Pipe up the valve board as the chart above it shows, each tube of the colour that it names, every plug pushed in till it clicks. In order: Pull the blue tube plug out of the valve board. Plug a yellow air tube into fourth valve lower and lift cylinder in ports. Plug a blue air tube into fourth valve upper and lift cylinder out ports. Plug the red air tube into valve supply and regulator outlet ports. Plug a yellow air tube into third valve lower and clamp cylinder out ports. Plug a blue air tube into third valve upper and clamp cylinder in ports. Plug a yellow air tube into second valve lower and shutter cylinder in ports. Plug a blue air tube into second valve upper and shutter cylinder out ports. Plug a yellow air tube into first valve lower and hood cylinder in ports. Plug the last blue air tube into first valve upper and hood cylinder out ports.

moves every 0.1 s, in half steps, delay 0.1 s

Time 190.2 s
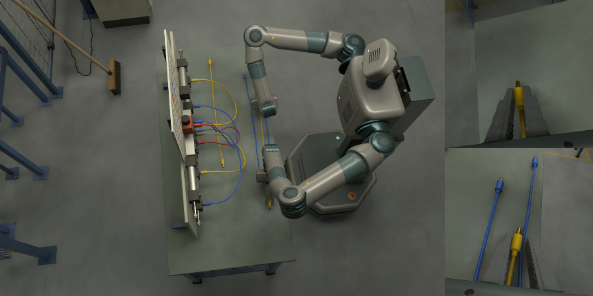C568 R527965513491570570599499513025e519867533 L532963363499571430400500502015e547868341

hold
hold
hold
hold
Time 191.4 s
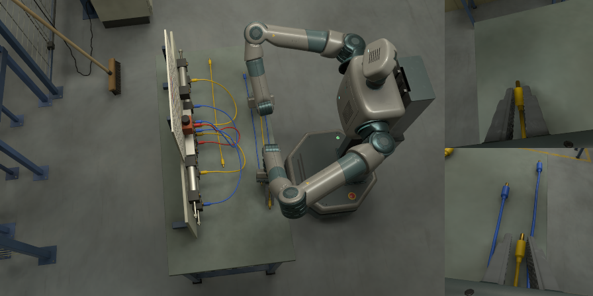C568 R522964514491570570599499513025e520866535 L532963363499571430400500502015e547868341

R490496497
R500494497
R506494498
hold
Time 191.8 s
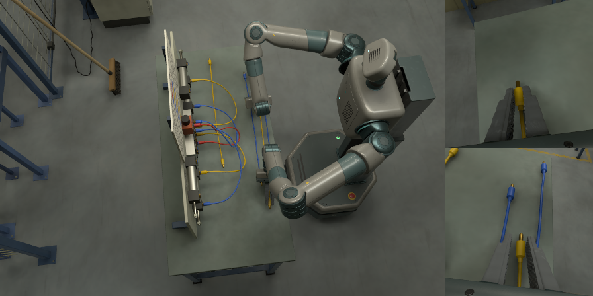C568 R520963514491570570599499513025e520865534 L532963363499571430400500502015e547868341

hold
hold
R503506500501498502500
R504512499
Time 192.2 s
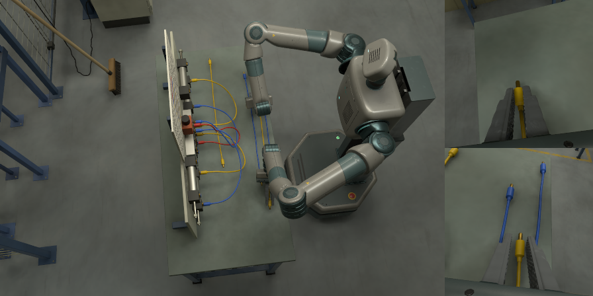C568 R520963514491570570599499513025e520865534 L532963363499571430400500502015e547868341

R507518499
R506518498498498501500
R504512499
R503506500
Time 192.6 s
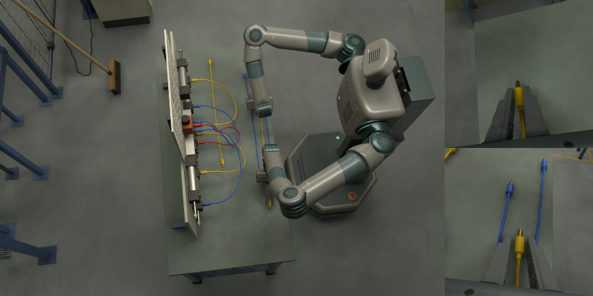C568 R521966513490570570599500515025e520867533 L532963363499571430400500502015e547868341

hold
R503502500500500500476
hold
hold
